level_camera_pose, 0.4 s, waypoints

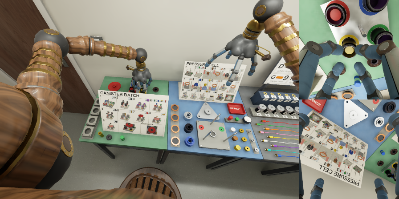R 424 482 538, 0 100 0, -95 0 31, 195, tips 0 -110 179, 109 0 179, 0 109 179, -109 0 179. L -56 762 649, 0 100 0, -32 0 95, 40, tips 0 30 179, 29 0 178, 0 -30 178, -29 0 179. Base. Camera 1718, 0 82 57, 100 0 0
R606621385500600500405500531195t500500500i500500500m500500500r500500500 L486691412500600500468500595040t500500500i500500500m500500500r500500500 B500500500

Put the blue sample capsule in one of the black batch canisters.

L515689405500600500476500597041i499500500
